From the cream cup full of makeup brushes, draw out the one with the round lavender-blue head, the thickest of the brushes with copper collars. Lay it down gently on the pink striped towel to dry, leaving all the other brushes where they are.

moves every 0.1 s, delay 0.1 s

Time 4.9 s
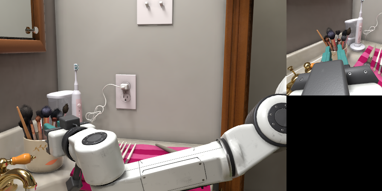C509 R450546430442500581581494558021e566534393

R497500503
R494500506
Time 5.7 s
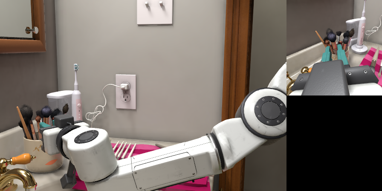C509 R446546435442500581581494558021e561532397

hold
hold
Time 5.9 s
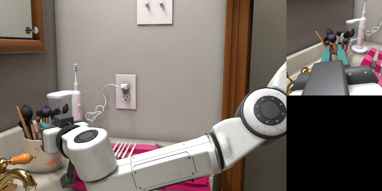C509 R446546435442500581581494558021e561532397

R500500500
R499500502
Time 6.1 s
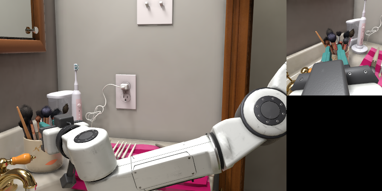C509 R446546435442500581581494558021e561532397

R498499504
R498499504
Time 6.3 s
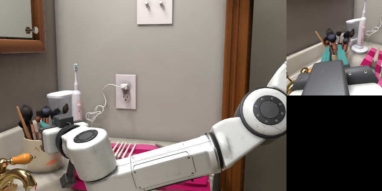C509 R445546436442500581581494558021e561532397

R498500504
R498500504
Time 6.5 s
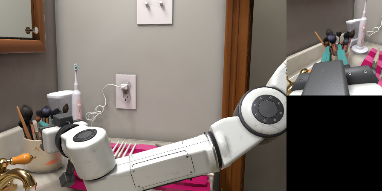C509 R445546436442500581581494558021e560531398

R497500505
R497499504
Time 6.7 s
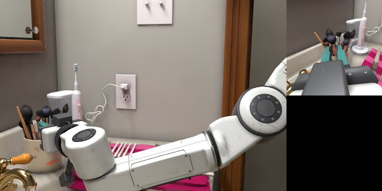C509 R444546437442500581581494558021e559531399

R497500504
R498500503
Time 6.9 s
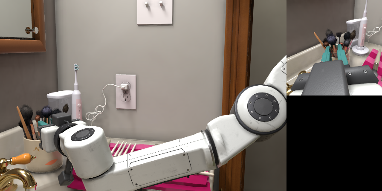C509 R444546438442500581581494558021e559531399

R498500504
hold
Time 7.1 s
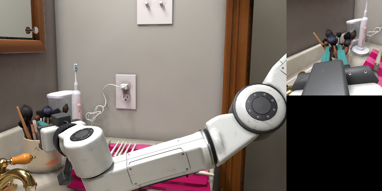C509 R443546439442500581581494558021e558530400

hold
hold
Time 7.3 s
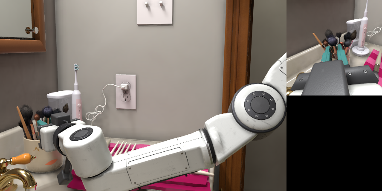C509 R443546439442500581581494558021e558530400

hold
hold
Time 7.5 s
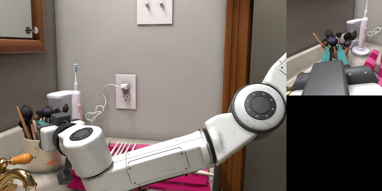C509 R443546439442500581581494558021e558530400

R500500500500500500496
hold
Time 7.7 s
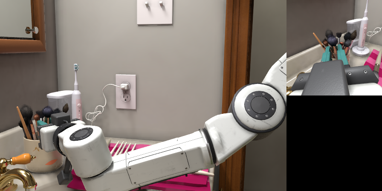C509 R443546439442500581581494558021e558530400

R500499500
hold
